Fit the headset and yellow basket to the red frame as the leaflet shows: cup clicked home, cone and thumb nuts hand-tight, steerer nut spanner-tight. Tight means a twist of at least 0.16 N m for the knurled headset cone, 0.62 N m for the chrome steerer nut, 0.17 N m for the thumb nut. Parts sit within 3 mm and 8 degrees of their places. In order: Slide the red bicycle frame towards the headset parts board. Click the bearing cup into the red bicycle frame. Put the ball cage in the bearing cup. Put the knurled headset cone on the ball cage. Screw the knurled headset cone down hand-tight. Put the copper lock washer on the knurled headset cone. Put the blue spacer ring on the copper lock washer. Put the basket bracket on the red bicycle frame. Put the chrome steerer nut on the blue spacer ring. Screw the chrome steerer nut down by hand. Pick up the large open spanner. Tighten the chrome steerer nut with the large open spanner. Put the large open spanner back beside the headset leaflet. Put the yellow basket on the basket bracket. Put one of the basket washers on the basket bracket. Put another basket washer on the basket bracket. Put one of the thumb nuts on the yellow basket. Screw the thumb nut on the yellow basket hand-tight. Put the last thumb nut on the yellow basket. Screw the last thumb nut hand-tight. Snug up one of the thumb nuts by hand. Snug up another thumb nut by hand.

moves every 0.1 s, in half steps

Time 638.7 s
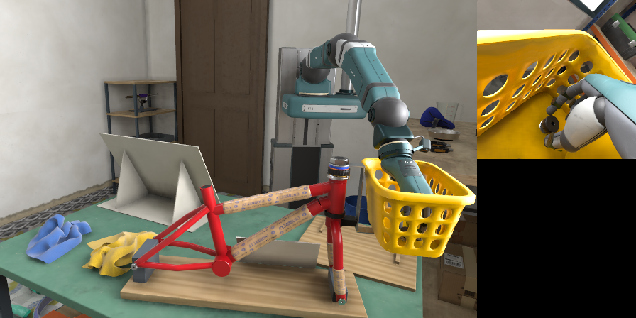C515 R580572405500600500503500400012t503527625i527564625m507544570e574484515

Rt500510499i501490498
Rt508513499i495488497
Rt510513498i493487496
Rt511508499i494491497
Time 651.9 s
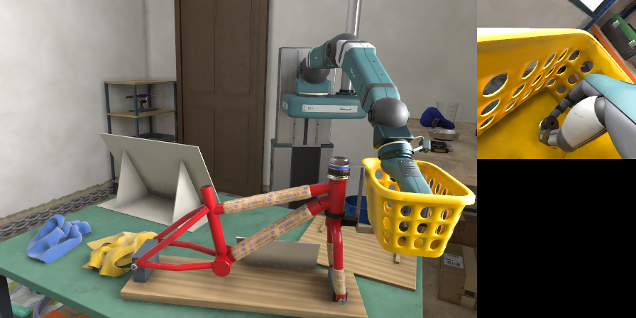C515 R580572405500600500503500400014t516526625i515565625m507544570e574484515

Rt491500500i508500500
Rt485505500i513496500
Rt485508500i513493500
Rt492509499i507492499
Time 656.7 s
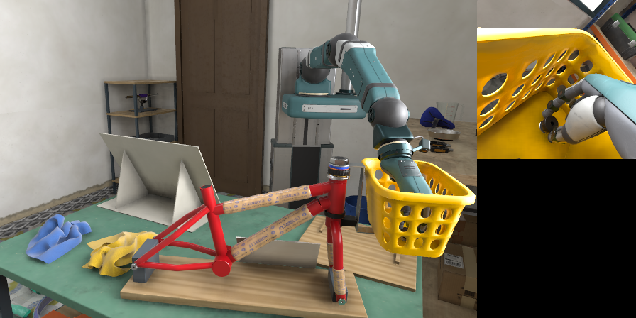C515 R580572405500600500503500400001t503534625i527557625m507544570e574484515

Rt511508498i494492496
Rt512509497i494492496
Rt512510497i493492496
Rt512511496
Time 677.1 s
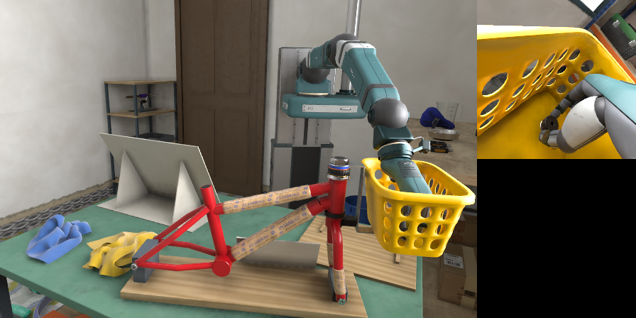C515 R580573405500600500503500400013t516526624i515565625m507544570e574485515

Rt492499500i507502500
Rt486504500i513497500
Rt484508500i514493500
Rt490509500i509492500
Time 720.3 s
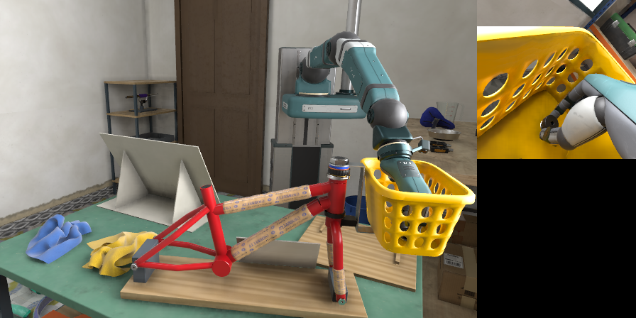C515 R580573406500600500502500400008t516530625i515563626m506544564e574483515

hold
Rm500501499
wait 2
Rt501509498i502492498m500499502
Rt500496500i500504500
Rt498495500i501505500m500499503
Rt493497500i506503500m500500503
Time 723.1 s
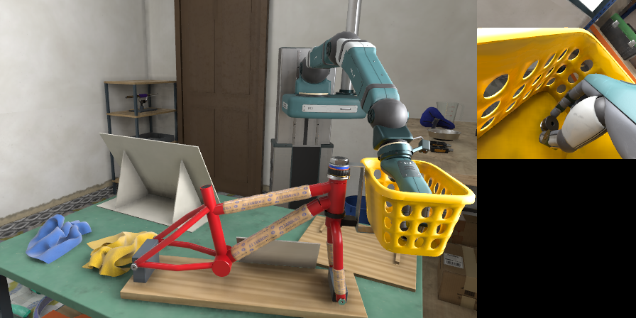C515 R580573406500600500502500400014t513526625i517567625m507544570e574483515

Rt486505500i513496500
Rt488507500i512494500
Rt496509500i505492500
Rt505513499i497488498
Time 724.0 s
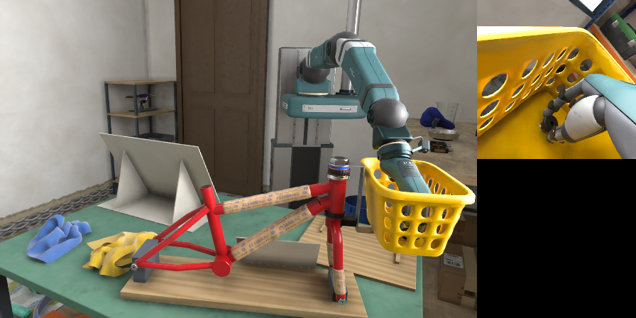C515 R580573406500600500502500400002t504534625i526558626m507544570e574483515

Rt514513496i494487494
Rt515514495i494487494
hold
Rt516516495i496486494
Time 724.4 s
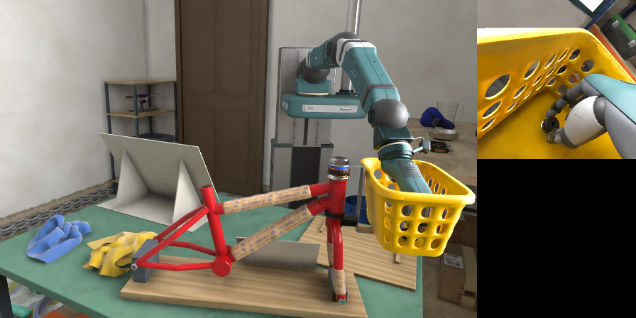C515 R581573406500600500503500400004t504532624i521559626m507544570e574483515

Ri497486494
Rt512516496i498486495
Rt512509498i498493497
Rt511498501i498503500
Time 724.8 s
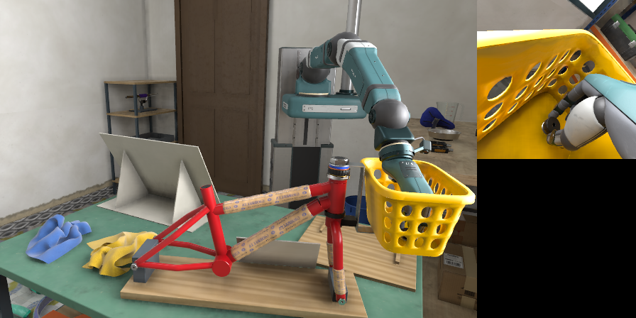C515 R581573406500600500503500400006t504531624i517560625m507544570e574483515

Rt512494501i498507500
hold
hold
hold
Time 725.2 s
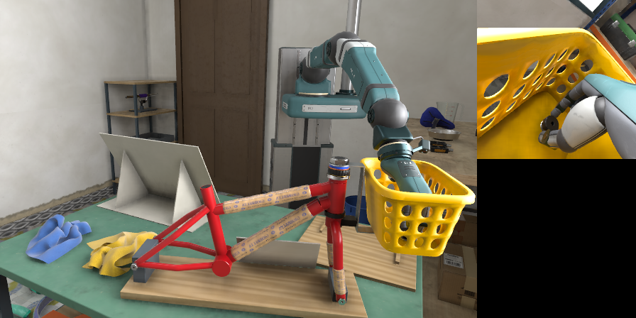C515 R580573406500600500502500400015t516525625i515567625m507544570e574483515

hold
hold
Rt499500500i500501500m500500502
hold
Rt499499500i500502500m500500502
Rt500498500i500502500m500500502
Ri500502500m500500502
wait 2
R500486500
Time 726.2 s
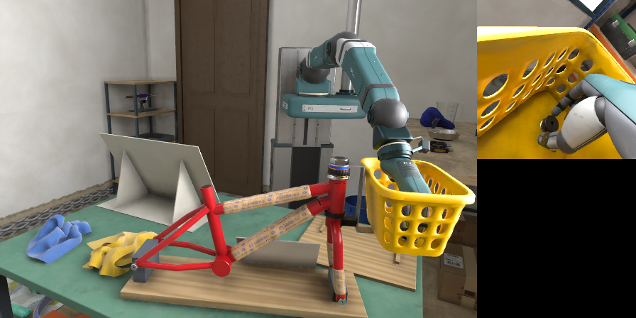C515 R580573406500600500502500400019t515523625i515570626m507543574e574483515

R500468502
R504462518
R507468542500498500500
R509480561
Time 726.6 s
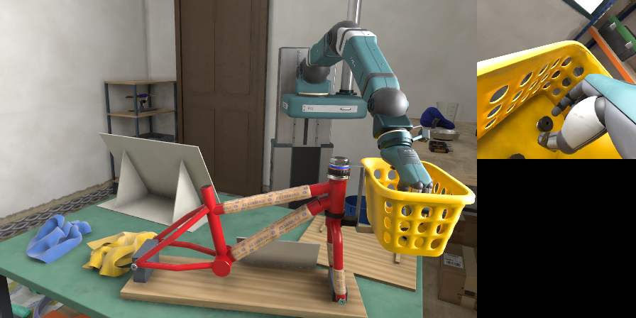C515 R581566410500600499503499400019t515523625i515570626m507543574e574473517

R511492571502498500500
R509510561502498502500
R507526543
R505534522502498500500
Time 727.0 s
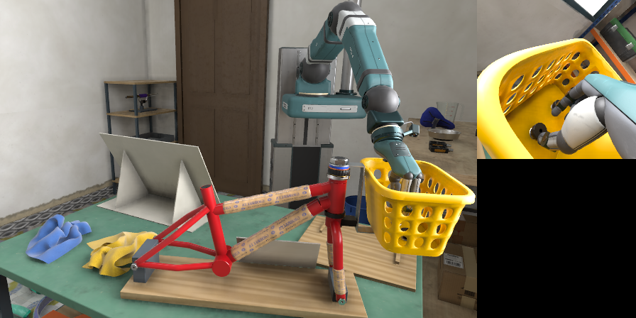C515 R583568422500600500504500400019t515523625i515570626m507543574e575462521

R504534507
R500526502
R500512500500500500500
hold
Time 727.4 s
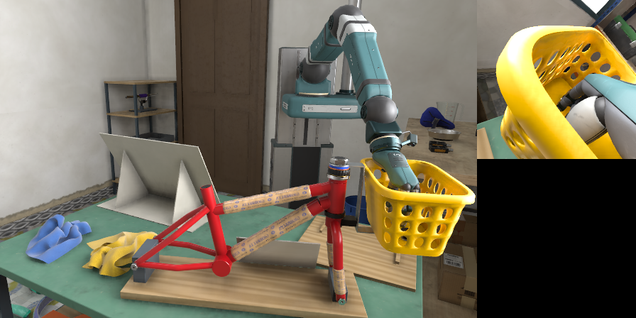C515 R583573423500600500505500400019t515523625i515570626m507543574e575465520

hold
Rt500507500i500495500
hold
Rt500507500i500494500
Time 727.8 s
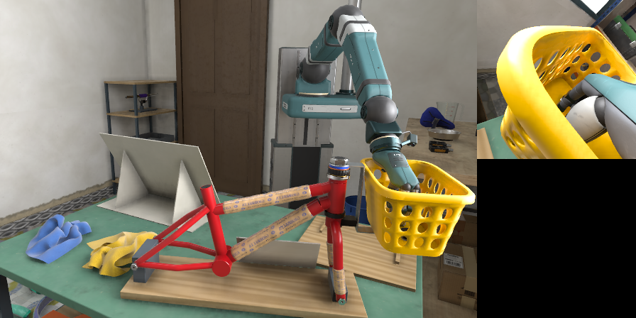C515 R583573423500600500505500400012t515527625i515566626m507543574e575465520

Rt500501500i500494500
Rt500500499i500494500
Rt500506498i500496498
Rt501514497i501491497m500500498
Rt501517496i502489496m500500497
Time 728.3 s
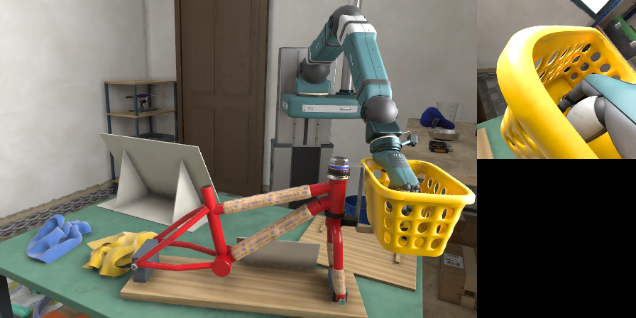C515 R583573423500600500505500400010t516529625i515563625m507544573e575465520

Rt500511497i501493498
Rt500508498i501494498m500500497
Rm500500497
Rm500500497
Rm500500497
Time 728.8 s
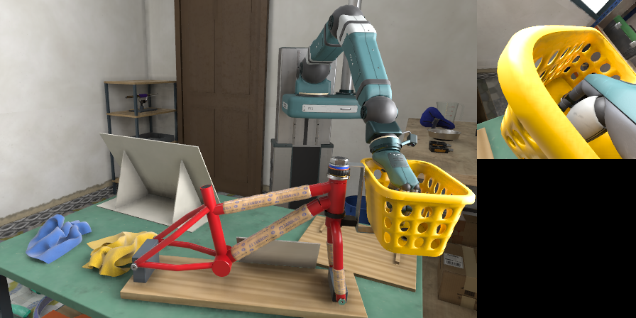C515 R583573423500600500505500400010t516529625i515564625m507544568e575465520

hold
Rm500500497
hold
hold
Rm500501498
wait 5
Rt501513497i502488497m500500501
Rt500499500i500501500m500500502
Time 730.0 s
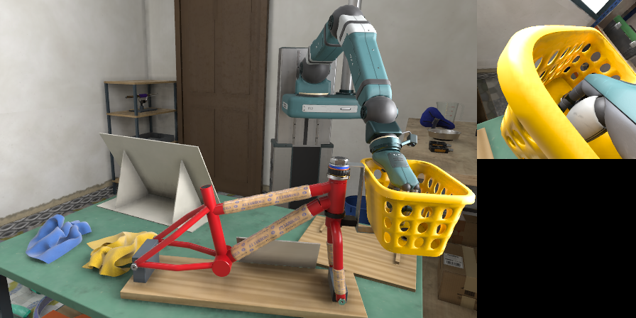C515 R583573423500600500505500400010t516529625i515564625m507545564e575465520

Rt499495500i500505500m500500503
Rt495496500i505504500m500500503
Rt489500500i511501500
Rt485505500i514496500m500500502
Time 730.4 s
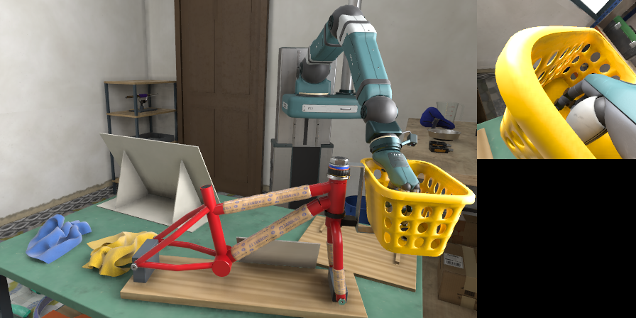C515 R583573423500600500505500400015t509526625i523567625m507545567e575465520

Rt487507500i512494500m500500502
Rt495509500i504491499
Rt506513499i496487497
Rt513517498i492484495m500500501
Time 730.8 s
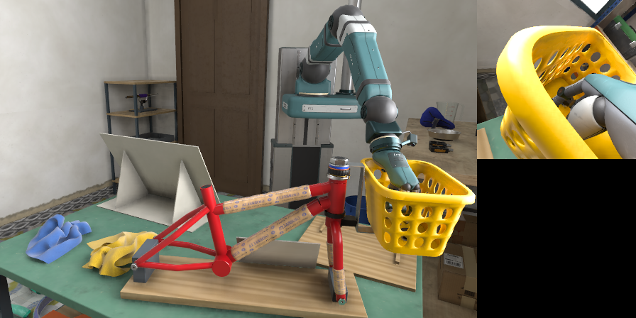C515 R583573423500600500505500400002t501534625i529557624m507545569e575465520

Rt515511498
Ri494489496
Rt514511498m500500501
Rt513512497i493489495
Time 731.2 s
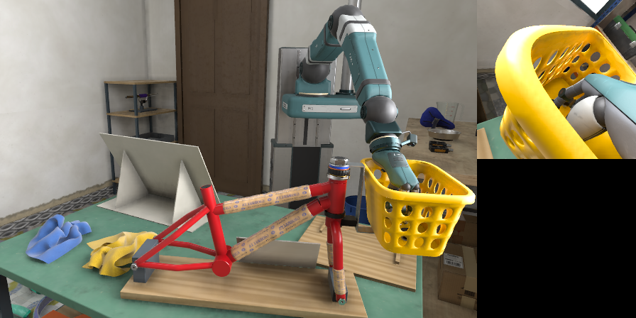C515 R583573423500600500505500400003t504533625i526558625m507545570e575465520

Rt514513496
Ri494488494
Rt515515495i495488495
hold
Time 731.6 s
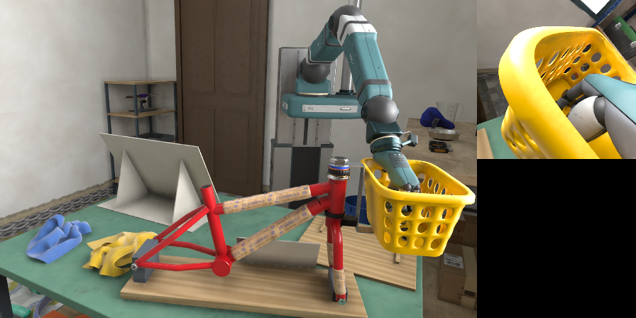C515 R583573423500600500505500400006t506531624i520560625m507545570e575465520

Rt515516495i497487495
Rt510498500i496504500
R496498501t510495500i497507500
Rt509495500i498508500
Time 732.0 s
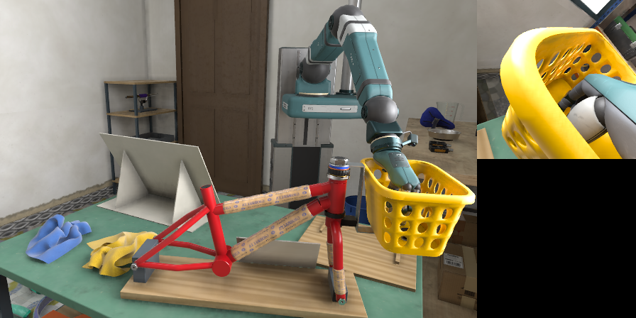C515 R583573423500600500505500400013t514527624i516565625m507545570e575465520

Rt502497500i502505500
Rt492500500i508501500
Rt486504500i513496500
Rt485507500i513493500
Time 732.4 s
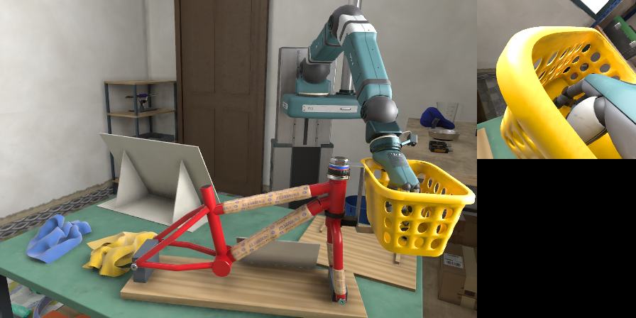C515 R583573423500600500505500400014t505527624i526566625m507545570e575465520

Rt492508500i507492500
Rt502512500i499489499
Rt510515499i493485496
Rt513516498i492484495
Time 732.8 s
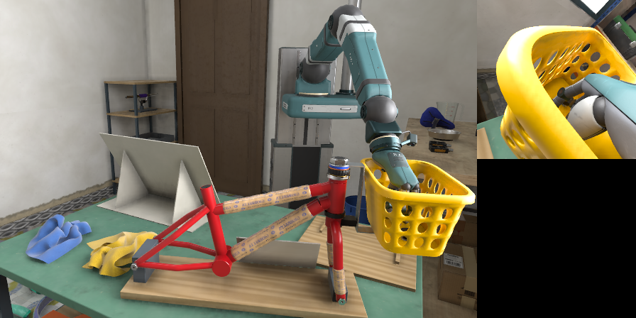C515 R583573423500600500505500400001t502535625i528557625m507545570e575465520

Rt514510499i494489496
Rt514510498
Rt514511497i494489495
Rt514512496i493489494
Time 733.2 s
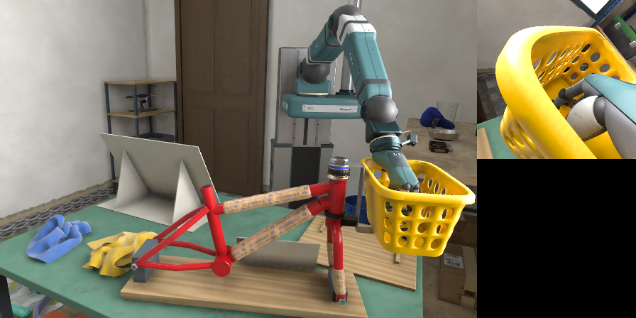C515 R583573423500600500505500400004t504533625i526558625m507545570e575465520

Rt514513496
Rt514514495i494488494
Rt515515495
Rt515516495i496487495
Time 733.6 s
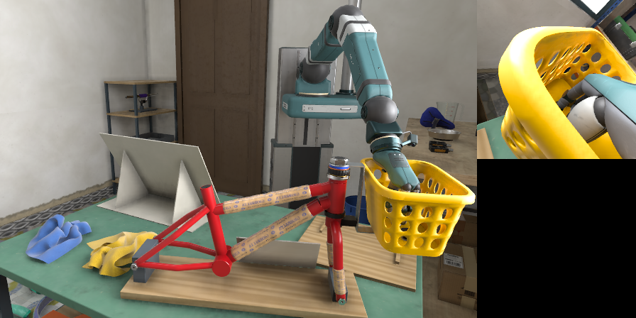C515 R583573423500600500505500400006t506531624i519560624m507545570e575465520

hold
Rt509497501i496505501
Rt509494501i498508501
Rt506495500i500507500
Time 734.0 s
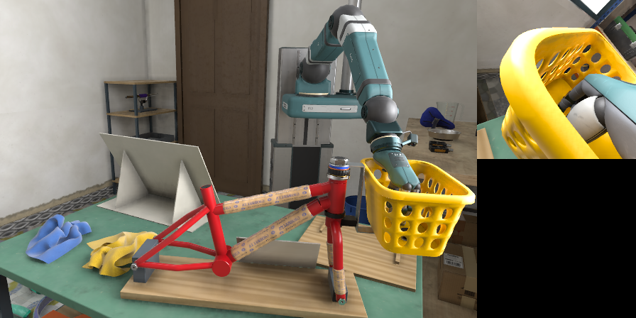C515 R583573423500600500505500400014t514526625i515566625m507545570e575465520

Rt498498500i506503500
Rt489502500i512498500
Rt486506500i514494500
Rt489508500i510493500
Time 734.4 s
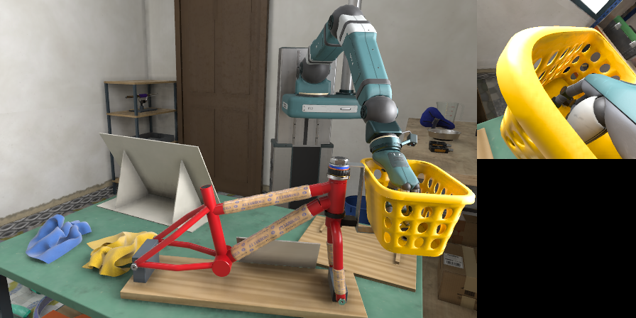C515 R583573423500600500505500400011t503528625i528564625m507545570e575465520

Rt498510500i503491499
Rt507514499i495487497
Rt513516498i492484495
Rt514511499i493489496
